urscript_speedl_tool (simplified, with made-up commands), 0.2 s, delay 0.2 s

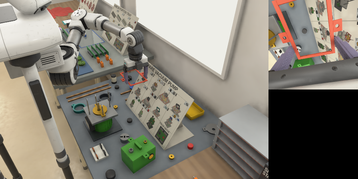R -13 689 1013, -1 100 0, 89 0 45, 99. Base. Camera 953, -2 60 80, 100 3 0

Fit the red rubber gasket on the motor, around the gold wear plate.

speedl(in_tool([0.000, 0.000, 0.000, 0.00, 0.02, -0.02]), a=5)
rq_move(38)
set_base([0.000, 0.000, 0.00])
